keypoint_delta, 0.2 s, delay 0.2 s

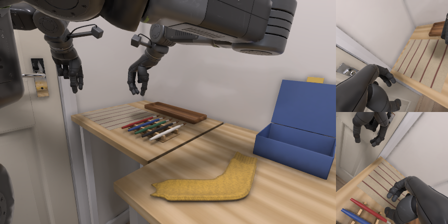R -103 138 677, 0 100 1, -78 0 63, 19, tips 15 30 124, 24 64 125, 6 64 125, -10 40 66, -21 39 60. L -304 119 622, 0 100 0, 27 0 -96, 38, tips 15 -21 124, 24 -73 125, 6 -73 125, -10 -40 66, -21 -39 60. Base. Camera 273, 1 30 95, 100 -3 0

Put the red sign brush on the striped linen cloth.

R504547498497500503504500498t500500500i500500500m500500500r500500500l500500500 L500500500502500495499500504i500500500m500500500r500500500l500500500 B500500500
